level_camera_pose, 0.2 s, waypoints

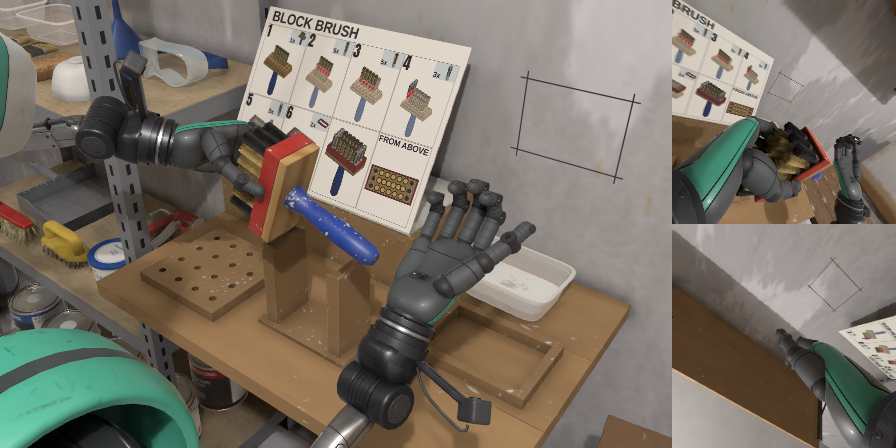R 123 326 578, 5 -100 7, 63 9 77, 0, tips 64 96 79, 23 80 105, 5 84 111, -13 78 106, -32 69 91. L -77 386 733, 74 34 -59, -62 0 -78, 55, tips 15 -11 124, 21 -81 125, 4 -81 125, -12 -81 122, -28 -77 109. Base. Camera 692, -1 53 85, 100 1 0
R531581394505400507563509577000t500500500i500500500m500500500r500500500l500500500 L481597433574534441438500422055t500500500i500500500m500500500r500500500l500500500 B500500500

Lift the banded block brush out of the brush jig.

Rt500500501 L482594433577517439438500422040t502482498i499509500m500506499r500503500
